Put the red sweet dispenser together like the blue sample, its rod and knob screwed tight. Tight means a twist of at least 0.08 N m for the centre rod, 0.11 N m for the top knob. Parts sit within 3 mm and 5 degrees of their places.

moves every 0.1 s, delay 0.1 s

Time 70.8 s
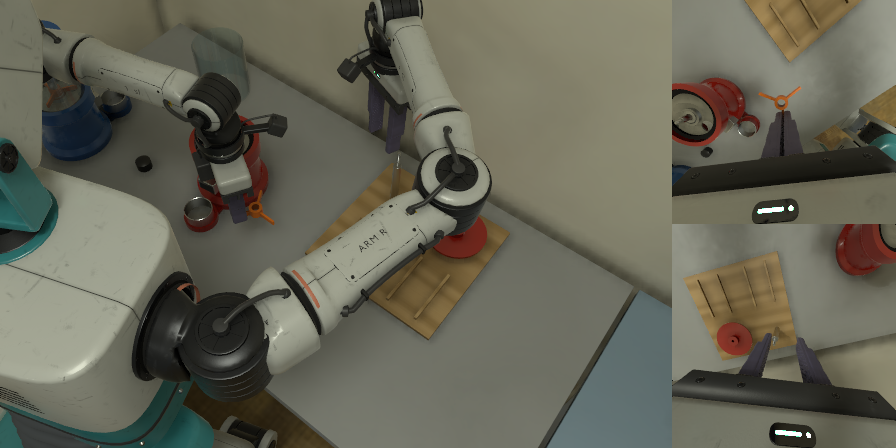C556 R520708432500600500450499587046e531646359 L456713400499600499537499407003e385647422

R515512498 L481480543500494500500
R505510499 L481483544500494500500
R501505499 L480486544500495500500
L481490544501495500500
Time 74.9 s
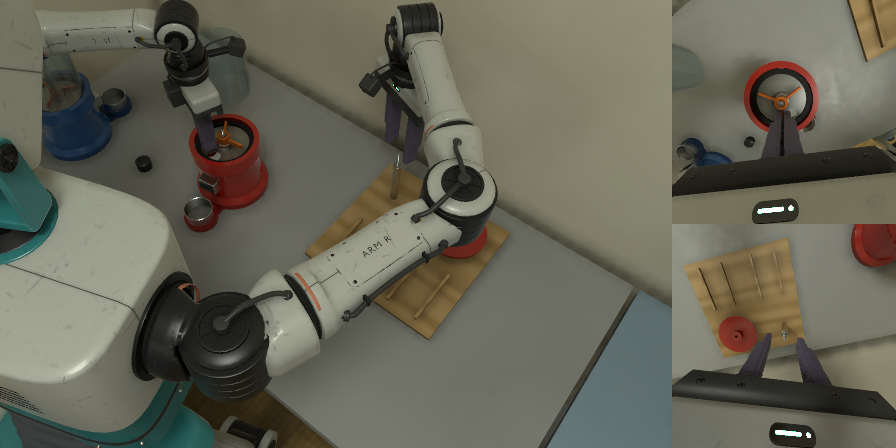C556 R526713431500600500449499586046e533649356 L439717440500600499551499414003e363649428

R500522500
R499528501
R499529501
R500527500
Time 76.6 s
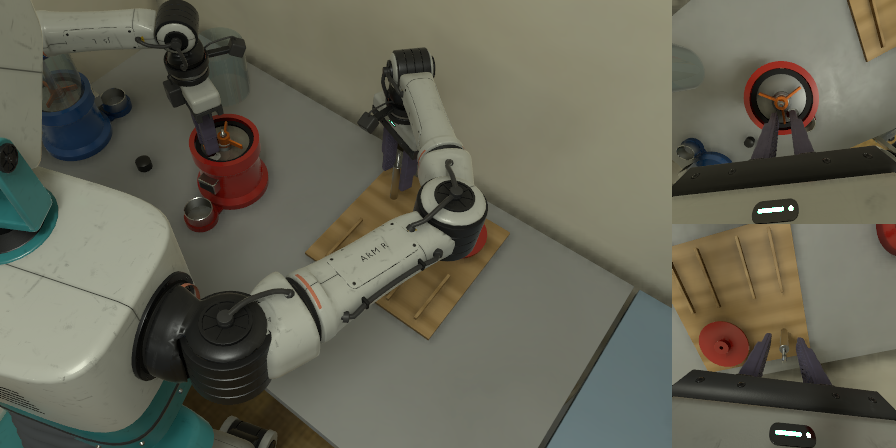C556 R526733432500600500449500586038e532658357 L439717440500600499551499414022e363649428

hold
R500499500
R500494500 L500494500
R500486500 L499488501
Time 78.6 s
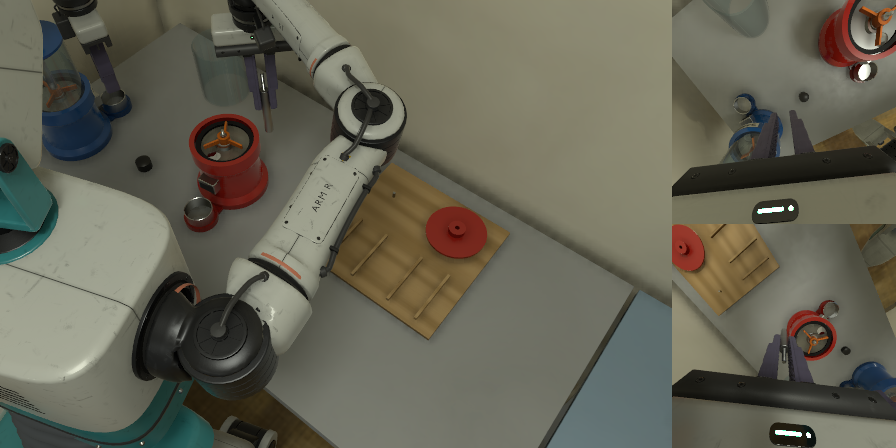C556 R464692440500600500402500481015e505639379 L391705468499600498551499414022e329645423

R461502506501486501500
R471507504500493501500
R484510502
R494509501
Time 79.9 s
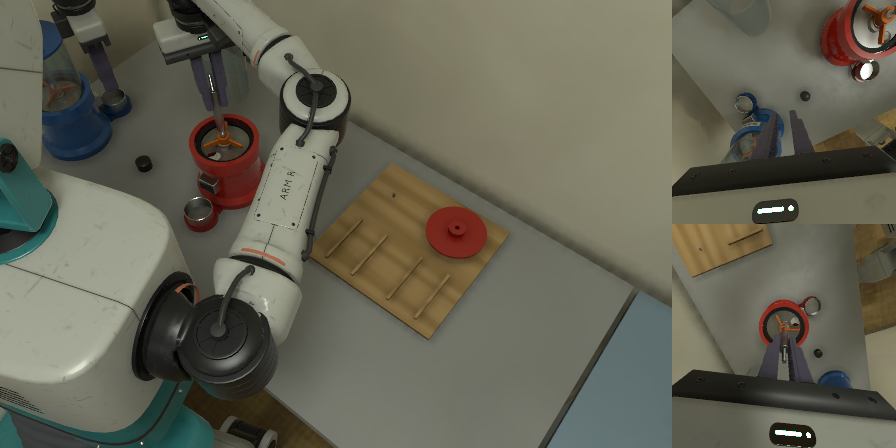C556 R444696443500600499409499459015e490640385 L390705468499600499551499414022e329645423

R500505500
R500505500
R500505500
R501505500
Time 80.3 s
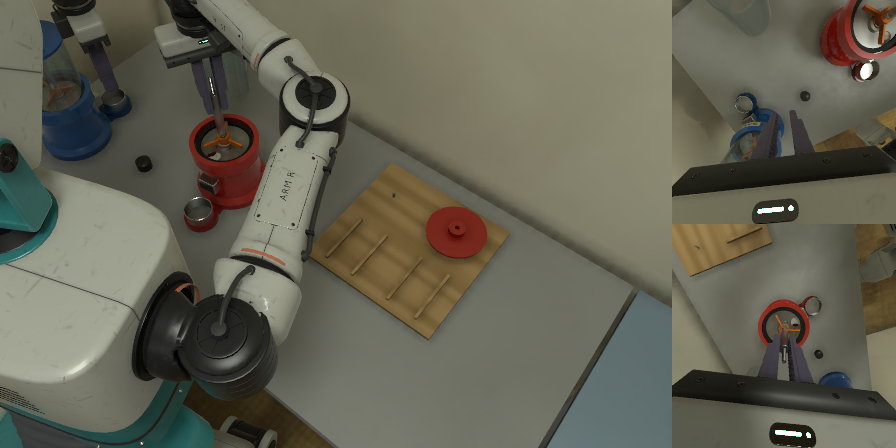C556 R444698443500600499409499459015e490641385 L390705468499600499551499414022e329645423

hold
R500500500
hold
hold
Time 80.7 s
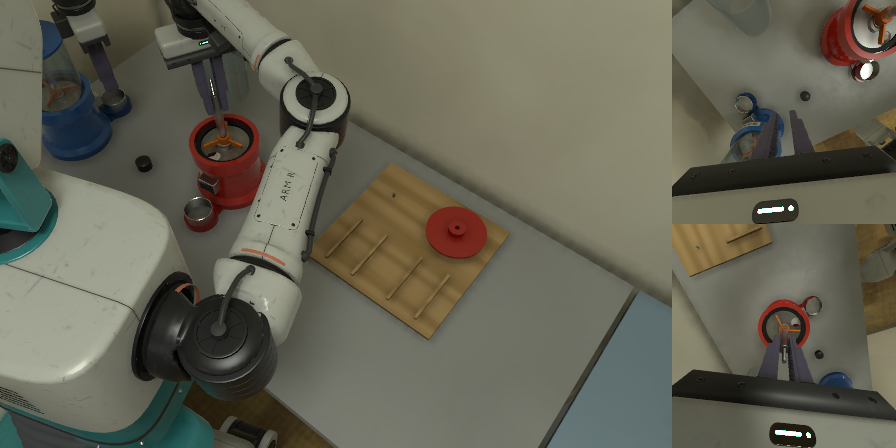C556 R444699443500600500409500459015e490641385 L390705468499600499551499414022e329645423

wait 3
R500500500500522500504
R500500500500545500500
R500500500500553500500
R500500500500553500500
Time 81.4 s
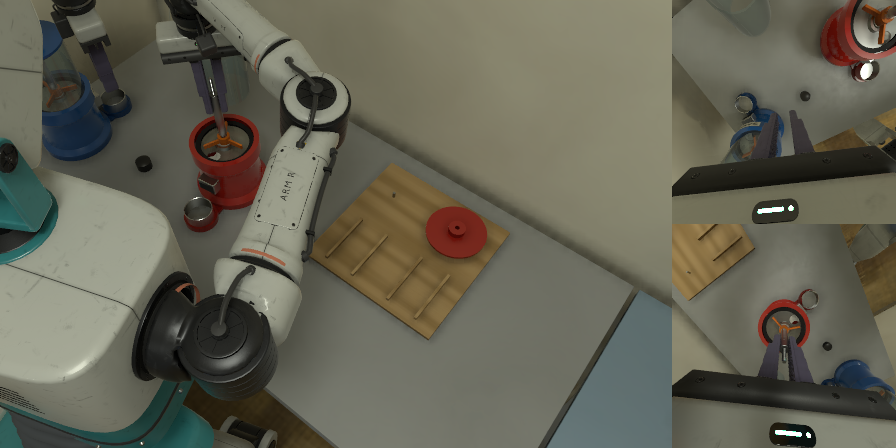C556 R444699443500600500400500491015e490641385 L390705468499600499551499414022e329645423

R500500500500553500500
R499500500500554500500
R499500500500554500500
R499500500500553500500
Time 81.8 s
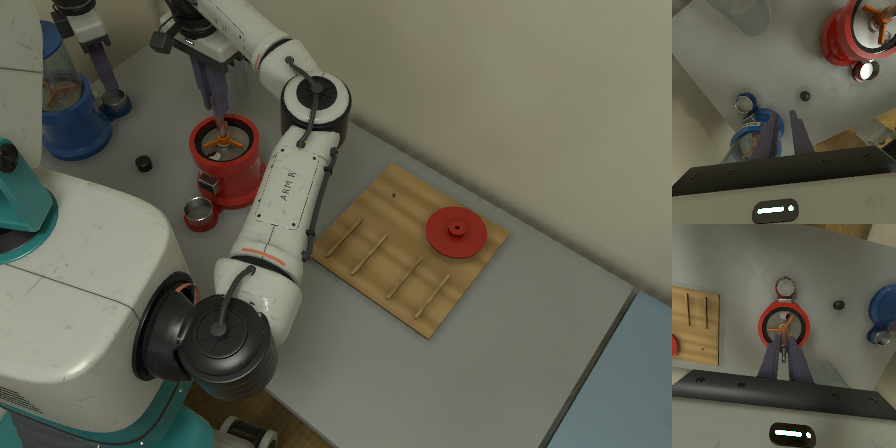C556 R444699443500600500425500566015e491641385 L390705468499600499551499414022e329645423

R500500500500553500500
R500500500500553500500
R499500500500554500500
R499500500500554499500
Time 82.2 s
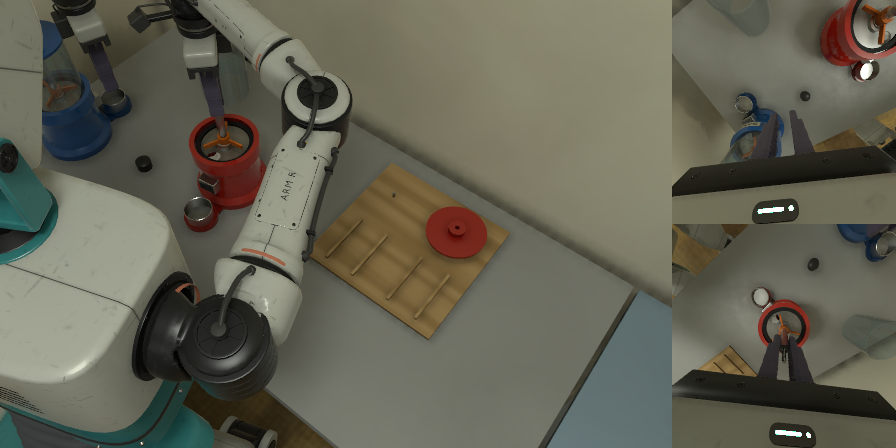C556 R445699443500600500497500600015e491640385 L390705468499600499551499414022e329645423

R499500500500553499500
R499500500500553500500
R500500500500553500500
R500500500500554499500
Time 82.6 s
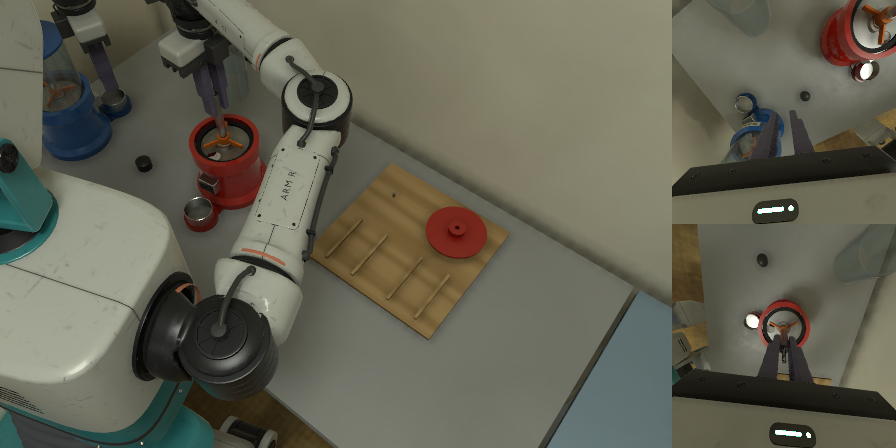C556 R445699443500600500571500571015e491640385 L390705468499600499551499414022e329645423

R500500500500554499500
R500500500500553500500
R500500500500553500500
R500500500499554500500
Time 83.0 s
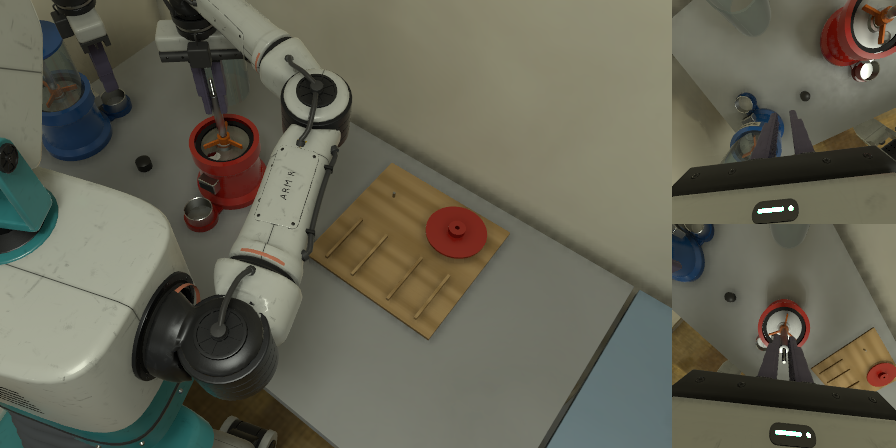C556 R444699443500600500600500497015e491640385 L390705468499600499551499414022e329645423

R500500501499554500500
R500500501500553500500
R500500500500553500500
R500500500499554500500
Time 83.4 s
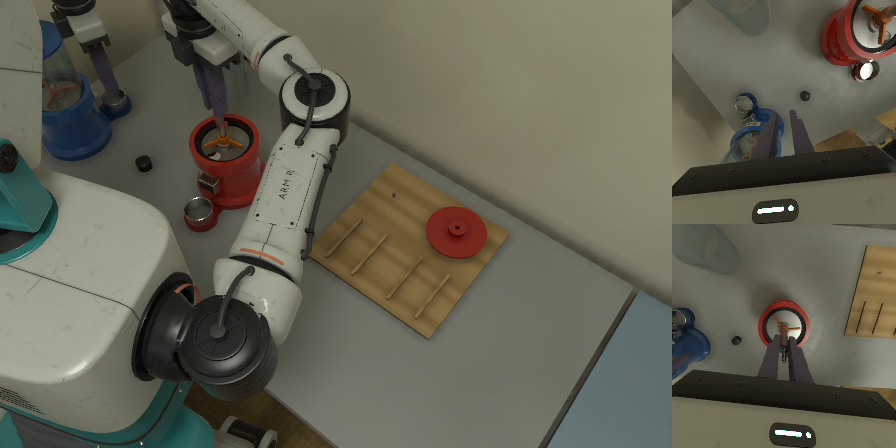C556 R444699443500600500566500425015e491639385 L390705468499600499551499414022e329645423

R500500500499554500500
R500500500500553500500e499503501
R500500500500553500500
R500500500499550500500
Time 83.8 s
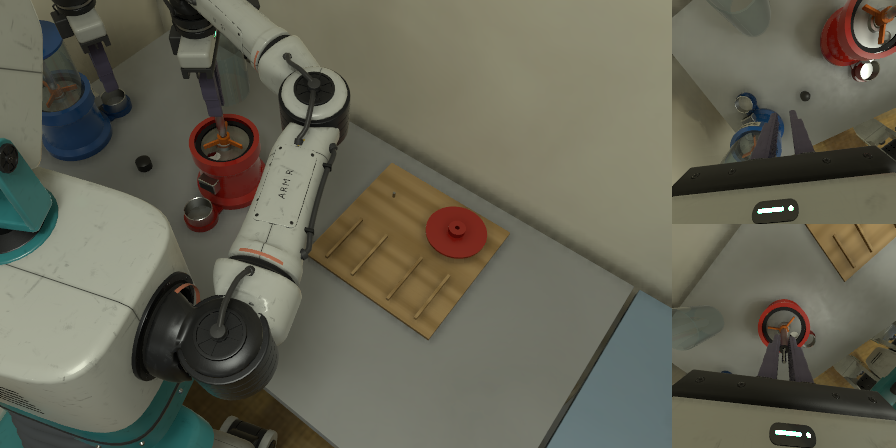C556 R444699443500600500490500400015e491639385 L390705468499600499551499414022e329645423

R500500500499531500500
R500500500499511500500
hold
hold
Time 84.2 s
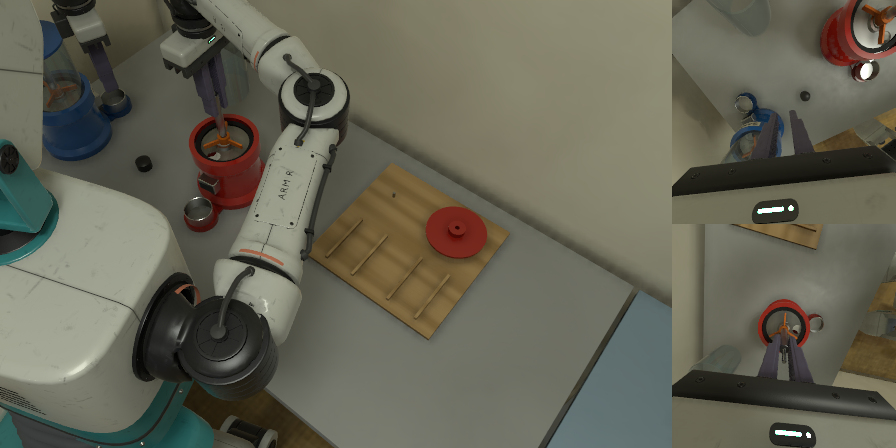C556 R444699443500600500445500416015e490639385 L390705468499600499551499414022e329645423

R500500500500500500514
R500500500500500500510
hold
hold
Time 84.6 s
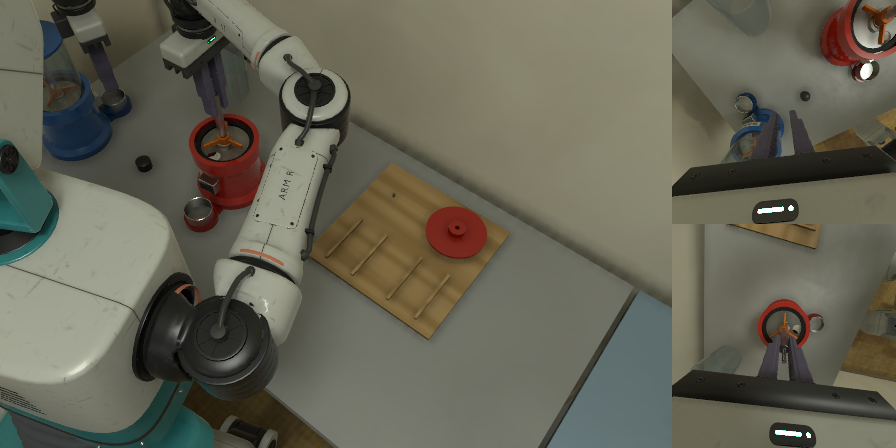C556 R444699443500600500445500417015e490639385 L390705468499600499551499414022e329645423

R500500500500496500500
R500500499500477500500
R500500499500457500500
R501500500500448500500
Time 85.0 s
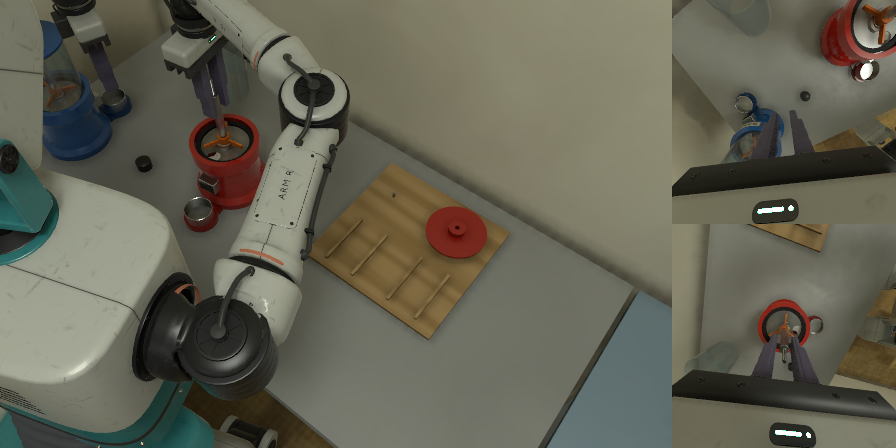C556 R444699443500600500458500409025e490639385 L390705468499600499551499414022e329645423

R500500500500446500500
R500500500500446500500
R500500500500446500500
R500500500500446500500
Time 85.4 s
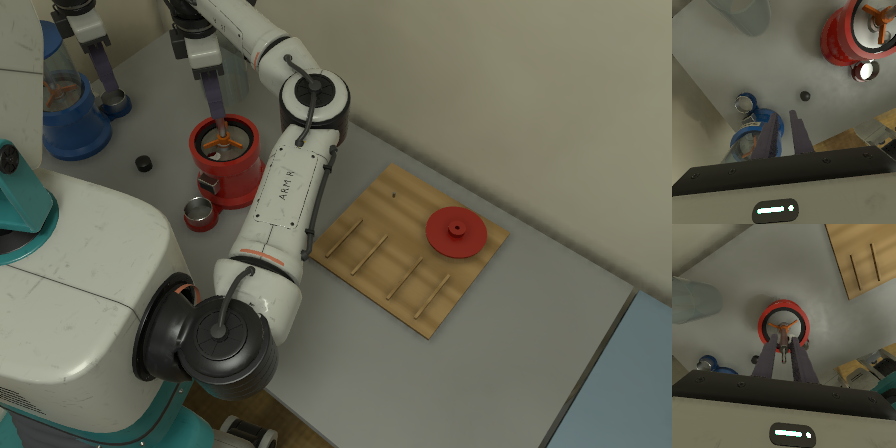C556 R444699443500600499537499407025e490640385 L390705468499600499551499414022e329645423

R500500500500446500500
R500500500500446500500
R500500500500447500500
R500500500500447500500
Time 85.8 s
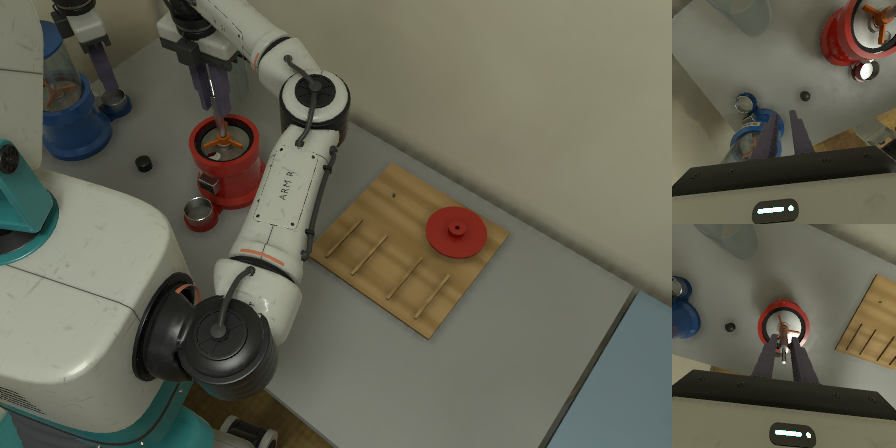C556 R445699443501600500593499464025e490640385 L390705468499600499551499414022e329645423

R500500500500446500500
R501500500500446500500
R501500500500446500500
R500500500500446500500
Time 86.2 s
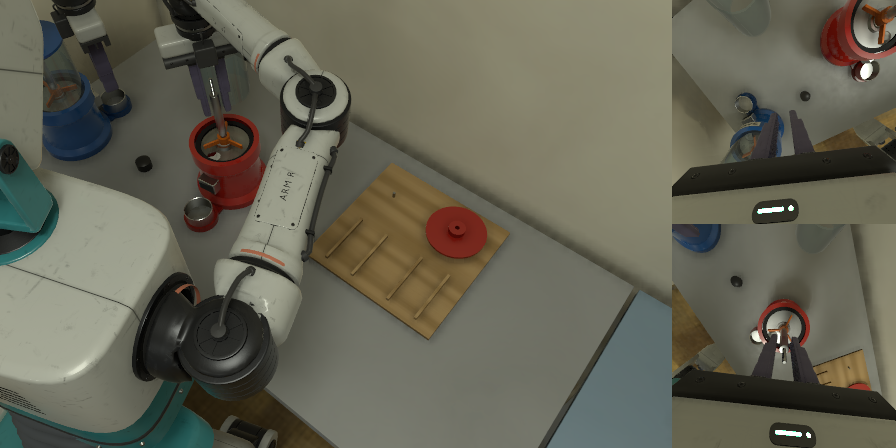C556 R445699443501600500590499543025e491640385 L390705468499600499551499414022e329645423

R499500500500446500500
R500500500499447500500
R500500500499447500500
R499501500500446501500
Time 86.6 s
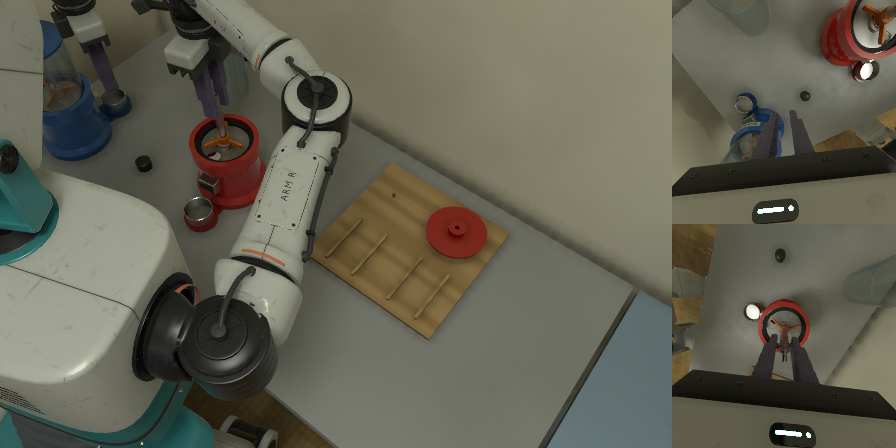C556 R445699443501600500530499596025e491640385 L390705468499600499551499414022e329645423

R500501500500446500500
R501500501500446500500
R500500501500446500500
R500500500500446500500
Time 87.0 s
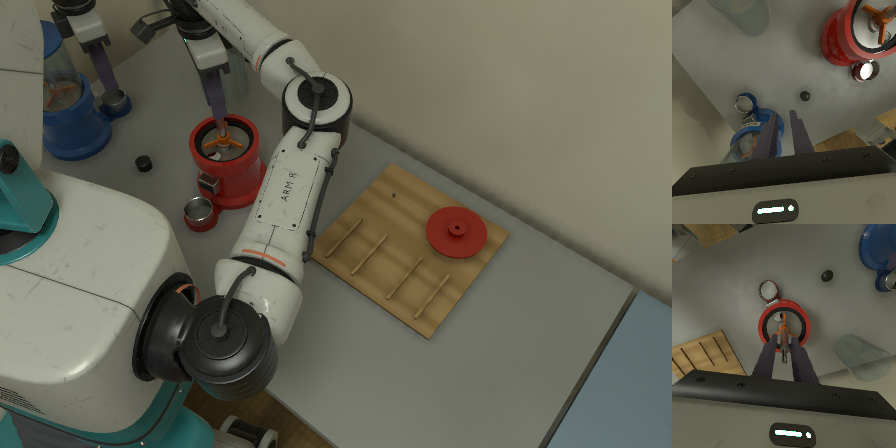C556 R445699443500600501450500586025e491641385 L390705468499600499551499414022e329645423

R500500499500446500500
R500500499500447500500
R500500500500447500500
R500500500500446500500
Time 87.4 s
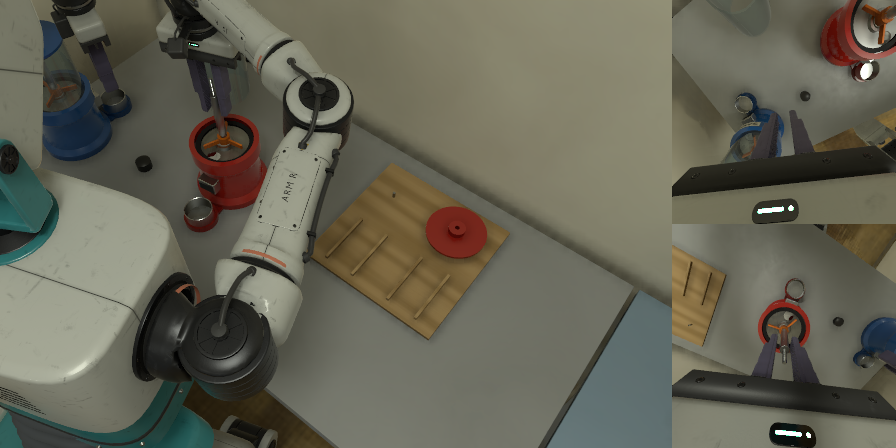C556 R444699443499600501403499522025e491641385 L390705468499600499551499414022e329645423

R500500500500450500500
R500500500500469499500
R500500500500489499500
hold
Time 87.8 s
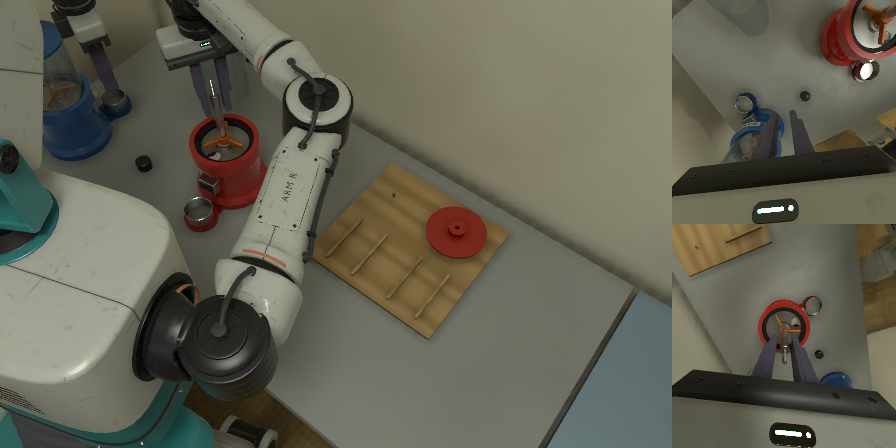C556 R444699443499600500410499456025e491641385 L390705468499600499551499414022e329645423

hold
R500500500500501500494
hold
hold
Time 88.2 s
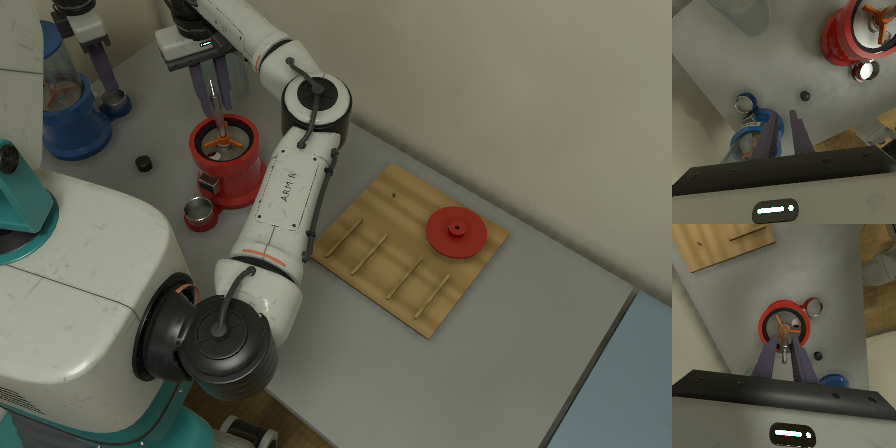C556 R444699443500600500410500455025e491641385 L390705468499600499551499414022e329645423

R500500500500500500494
hold
R500500500500500500495
hold
R500500500500500500495
R500500500500503500500
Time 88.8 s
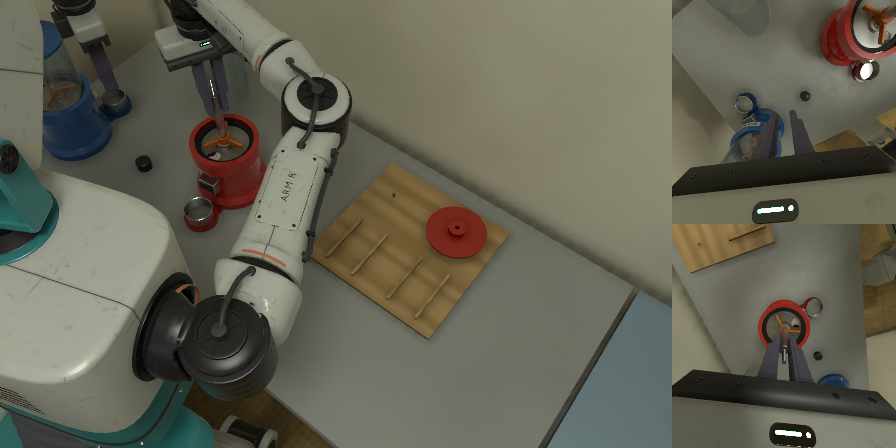C556 R444699443500600500410500455015e491641385 L390705468499600499551499414022e329645423

R500500500500522500504
R500500500500543500500
R500500500500552500500
R501500500500554500500
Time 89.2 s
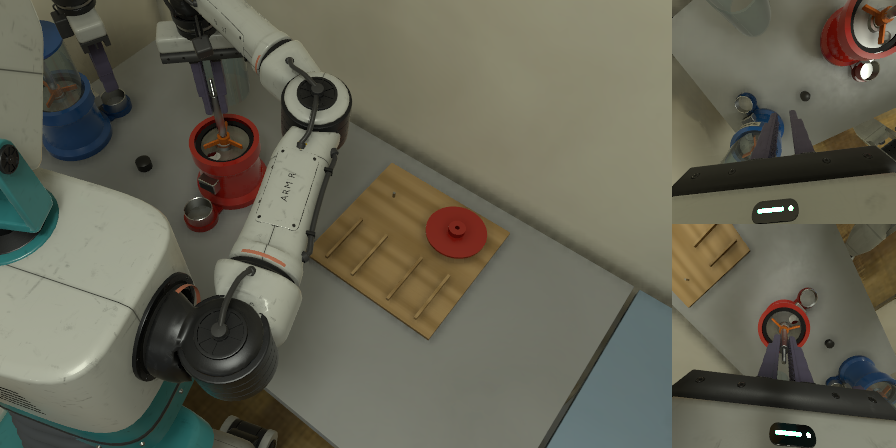C556 R444699443500600500400500498015e491641385 L390705468499600499551499414022e329645423

R501500500500554500500
R500500500500554500500
R500501500500554500500
R500501500500554500500
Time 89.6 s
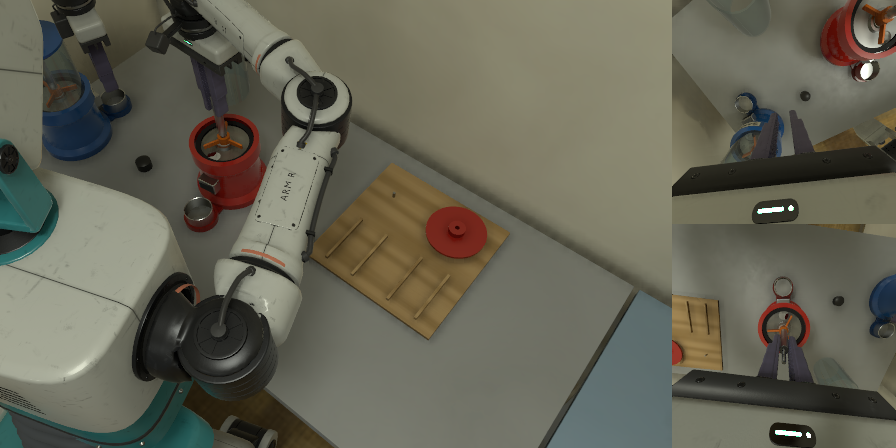C556 R444699443500600500430500572015e491641385 L390705468499600499551499414022e329645423

R501501500500554500500
R501501500500554500500
R501500500500554500500
R501500500500554499500
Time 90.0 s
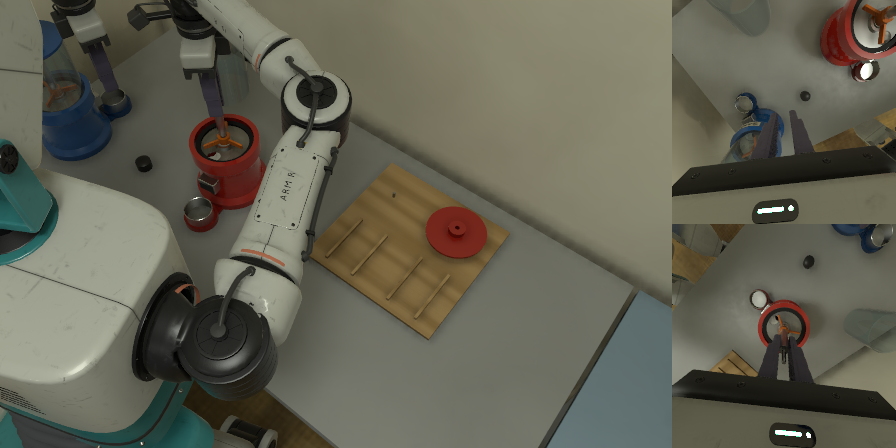C556 R444699443500600500505500600015e491640385 L390705468499600499551499414022e329645423

R501500500500554499500
R501500500500554500500
R501500500500554499500
R501500500500554499500
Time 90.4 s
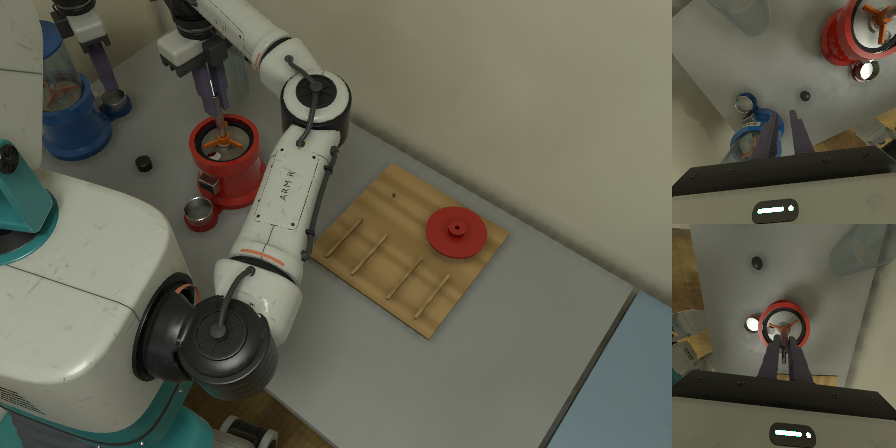C556 R444699443500600500577500564015e491640385 L390705468499600499551499414022e329645423

R501500500500553499500e498503501
R501500500500553499500e499503501
R501500500500554499500
R500500499500554500500
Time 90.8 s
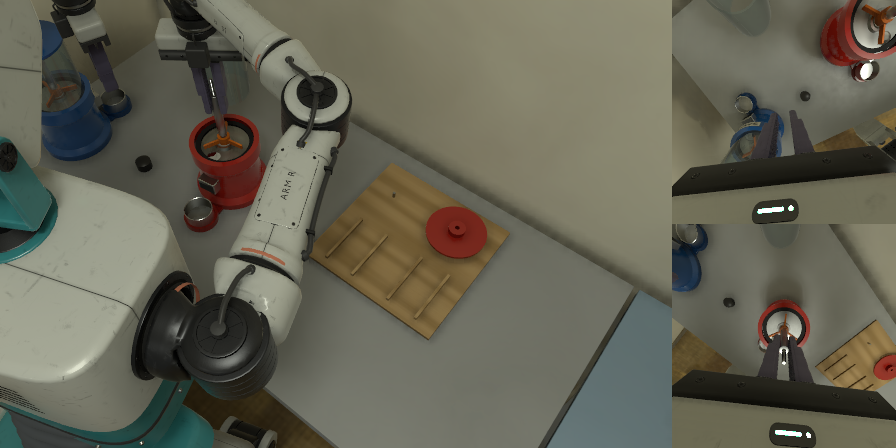C556 R445699443500600500599500488015e491640385 L390705469499600499551499414022e329645423

R500500499500554499500
R500500500499554500500
R500500500499554500500
R500500500500554500500
